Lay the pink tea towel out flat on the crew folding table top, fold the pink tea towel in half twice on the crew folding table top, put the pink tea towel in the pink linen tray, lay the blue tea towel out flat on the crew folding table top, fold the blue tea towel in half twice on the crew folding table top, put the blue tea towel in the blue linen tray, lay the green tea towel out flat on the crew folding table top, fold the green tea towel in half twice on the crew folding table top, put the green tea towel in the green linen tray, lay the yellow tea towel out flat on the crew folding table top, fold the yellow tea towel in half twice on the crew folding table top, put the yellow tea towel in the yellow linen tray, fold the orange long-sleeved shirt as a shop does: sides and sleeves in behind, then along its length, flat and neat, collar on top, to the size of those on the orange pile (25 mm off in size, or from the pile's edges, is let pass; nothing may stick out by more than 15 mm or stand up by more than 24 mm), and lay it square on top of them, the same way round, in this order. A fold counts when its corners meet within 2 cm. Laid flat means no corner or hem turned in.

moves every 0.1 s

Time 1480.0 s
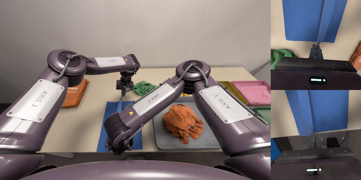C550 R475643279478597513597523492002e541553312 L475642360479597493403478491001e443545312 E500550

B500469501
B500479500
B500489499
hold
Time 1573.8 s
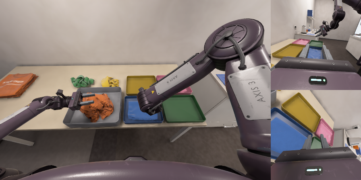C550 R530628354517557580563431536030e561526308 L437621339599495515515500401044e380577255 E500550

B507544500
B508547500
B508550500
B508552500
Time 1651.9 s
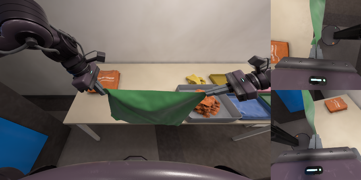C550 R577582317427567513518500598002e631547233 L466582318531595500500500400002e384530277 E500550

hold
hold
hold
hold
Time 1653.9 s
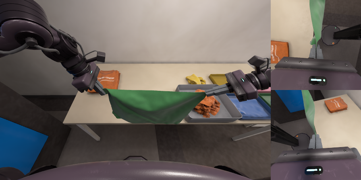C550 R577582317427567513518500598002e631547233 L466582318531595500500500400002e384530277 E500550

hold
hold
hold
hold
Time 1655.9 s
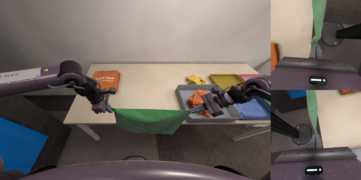C550 R579624317434575500507506600002e631553246 L466623318529596499500499400002e384542282 E500550

R499531523498503493500 L498532522500498502500
R499530522497503493500 L499532522500498502500
R499530522498504493500 L499532521501499503500
R500531522498504493500 L498531521501499503500e518506518
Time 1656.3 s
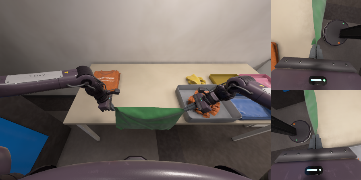C550 R579639329443582500513509599002e628559257 L466639328524597500503499400002e391547290 E500550

R501531521498504492500 L498530522500498503500
R501529521498504492500 L498529523500498503500
R499527522498505493500 L499526521500499502500
R498525522497506493500 L500523520500498502500
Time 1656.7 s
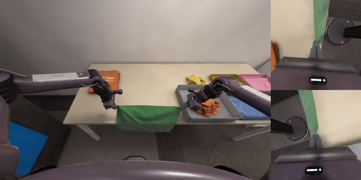C550 R579651337451587500520511597002e623565269 L465650337520598500505499400002e399551297 E500550

R499524522497506492500 L499523520500498502500
R500523522498506492500 L499523520500498502500
R500523520498506492500e481506526 L500524521500499502500
R501522520498507492500 L500524522501499502500
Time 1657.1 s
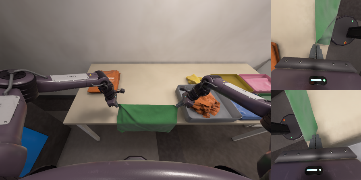C550 R579662348462592500531512594002e615569280 L466661348517599499507498400002e408556302 E500550

R500521519498507492500 L499522521501498502500
R499520517498506493500 L499519518500498502500e525508510
R499515512499504495500 L500515513
R499508508500502497500 L500509508
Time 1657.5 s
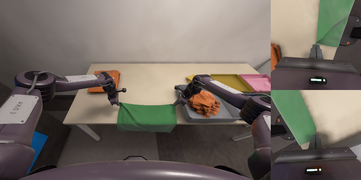C550 R580671356471596500540512591002e606573288 L466669356514599500509498400002e417561306 E500550

R500504502500501498500 L500505502
hold
hold
R499500499
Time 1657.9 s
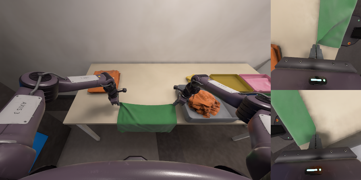C550 R580672357472596500541511591002e605573290 L466671357514599500510499400002e418562306 E500550

L499500499500499500500
hold
hold
hold
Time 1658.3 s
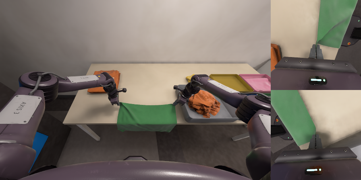C550 R580672357472596500541511591002e605573290 L466671357514599500510499401002e418562306 E500550

R500500499
hold
R499500499
hold
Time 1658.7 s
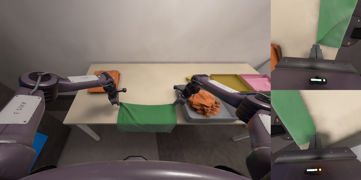C550 R580672357472596500541511591002e604573290 L466670357514599500510499401002e418562306 E500550

hold
hold
hold
hold
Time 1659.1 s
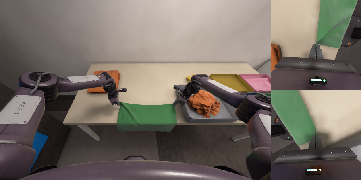C550 R580672357472596500541511591002e604573290 L466671357514599500510499401002e418562306 E500550

hold
B504500500
B511500500
B519500499
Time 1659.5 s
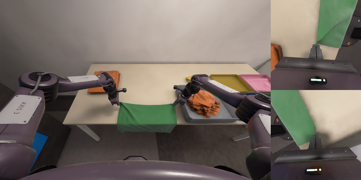C550 R580671358472596501541511591002e604573291 L466670358514599500510499401002e418562308 E500550

B526501499
B533501499
B537501499
B540501499
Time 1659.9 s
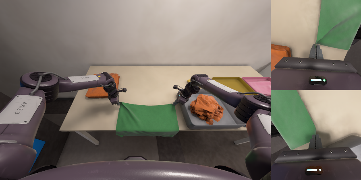C550 R580672358472596500541512591002e604573290 L466671357514599500510498401002e418562306 E500550

B542501499
B542501499
B541501499
B539501499
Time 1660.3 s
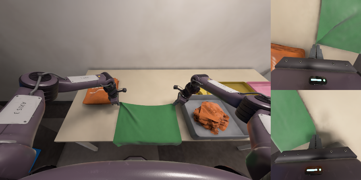C550 R580672357472596500541511591002e604573290 L466671357514599500510498401002e418562306 E500550

B534501499
B528501499
B522500499
B515500500
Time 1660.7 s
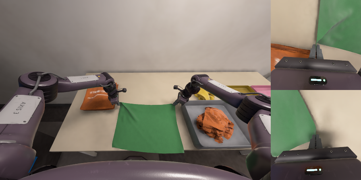C550 R580672357472596500541512591002e605573289 L466671357514599500510498401002e418562305 E500550

B507500500
hold
L499500498
hold
